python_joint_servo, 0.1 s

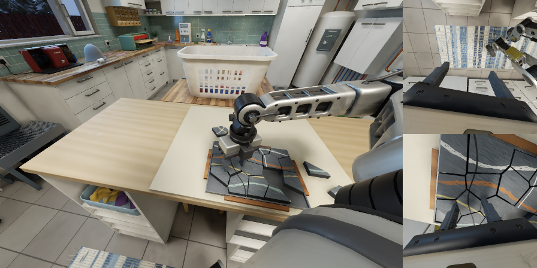R joints 105 76 -113 136 -93 81 69, 302 -271 45, 0 1 -100, -17 -99 -1, 52. L joints 129 91 -119 133 -84 98 -8, 289 341 115, 1 -1 -100, -77 -64 0, 92. Torso joints 428. Base. Head -29 40. Camera 114 -42 411, 67 -38 -64, -49 -87 0
right.servo_j([1.833, 1.327, -1.973, 2.367, -1.628, 1.419, 1.199])
right.gripper.move(0.052)
left.servo_j([2.255, 1.595, -2.075, 2.323, -1.458, 1.702, -0.136])
left.gripper.move(0.092)
torso.move(0.428)
base.move(0.000, 0.000, 0.000)
head.move(-0.512, 0.699)

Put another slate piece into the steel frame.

right.servo_j([1.829, 1.327, -1.974, 2.370, -1.632, 1.417, 1.212])
right.gripper.move(0.067)
